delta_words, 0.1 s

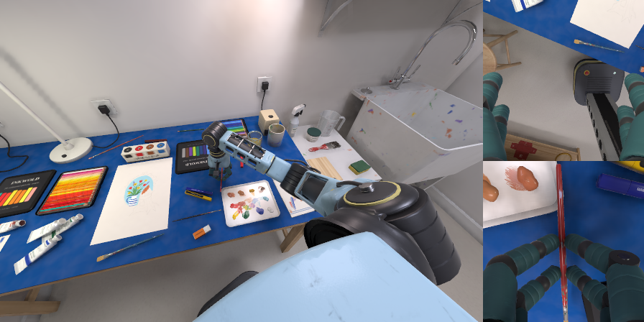R -86 566 414, 0 100 -1, -100 0 0, 3, tips 19 -11 131, 19 9 131, -19 10 131, -19 -10 131. L -502 209 78, 0 100 0, 83 0 56, 112, tips 19 66 131, 19 -66 131, -19 -66 131, -19 66 131. Base. Head -34 49. Camera 613, 0 75 66, 100 0 0

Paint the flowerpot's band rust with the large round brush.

R up 1 near 1 tipnear 1 cw 3 close 3t500502499i500495498m500495498r500505498 L right 0 tipaway 0
